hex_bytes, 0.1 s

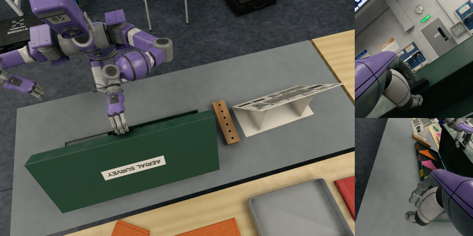R -688 809 464, 0 100 0, 99 0 -16, 18, tips 15 30 124, 21 63 125, 4 63 125, -13 63 122. L -242 724 249, 18 73 -66, -20 69 70, 25, tips 15 -27 124, 21 -67 125, 4 -67 126, -13 -67 121. Base. Camera 1022, -2 93 38, 100 2 0

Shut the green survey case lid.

800800800800800800D0C80080080080080080080080080080080080080281B7F6800800800BF6800800800800800800800800800800800800800800800
